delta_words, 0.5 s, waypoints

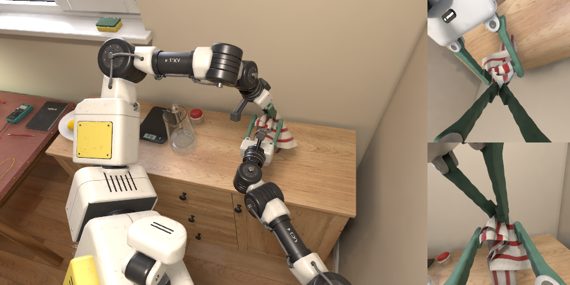R 102 754 700, 33 9 94, 94 1 -34, 74. L 112 709 703, 38 88 28, -58 0 81, 2. Camera 1038, -8 77 64, 99 11 0

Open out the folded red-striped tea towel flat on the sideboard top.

R right 0 close 30 L right 0 tipaway 0 close 2
